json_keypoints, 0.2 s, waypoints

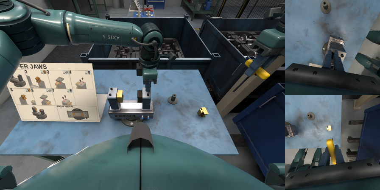R 392 -358 331, 0 0 -100, 18 -98 0, 16. L 442 -28 208, 0 0 -100, -100 -4 0, 8. Base. Head -1 51. Camera 106 -1 567, 63 -1 -77, -1 -100 0
{"right": {"points": [393.0, -357.5, 450.8, 389.3, -340.3, 330.7, 395.7, -375.8, 330.9]}, "left": {"points": [442.1, -27.5, 327.8, 428.0, -28.2, 207.8, 456.4, -27.1, 207.8]}, "base": [0.0, 0.0, 0.000], "head": [-0.011, 0.884]}

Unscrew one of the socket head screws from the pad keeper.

{"right": {"points": [392.7, -357.3, 451.2, 390.5, -347.9, 331.1, 394.0, -367.6, 331.2]}, "left": {"points": [442.1, -27.4, 326.8, 421.4, -23.8, 206.8, 463.1, -31.4, 206.8]}, "base": [-0.1, -0.1, 0.000], "head": [-0.011, 0.883]}
